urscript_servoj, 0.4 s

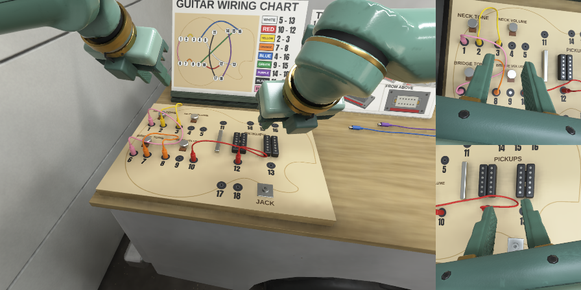R joints 126 37 -99 123 -134 94 -124, 513 -111 163, 57 5 -82, 9 -100 0, 30. L joints 121 39 -89 107 104 -89 81, 589 125 216, 59 -18 -79, -29 -96 0, 33. Torso joints 248. Base. Head 0 43. Camera 188 0 407, 73 0 -68, 0 -100 0
servoj([2.2039, 0.6411, -1.7298, 2.1548, -2.3313, 1.6487, -2.1651]) # right
rq_move(185) # right
servoj([2.1032, 0.6866, -1.5497, 1.8663, 1.8098, -1.5543, 1.4056]) # left
rq_move(178) # left
set_torso([0.248])
set_base([0.000, 0.000, 0.0000])
set_head([0.0014, 0.7520])

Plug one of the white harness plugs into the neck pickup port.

servoj([2.2488, 0.7037, -1.7139, 2.1305, -2.2626, 1.6424, -2.2823]) # right
rq_move(193) # right
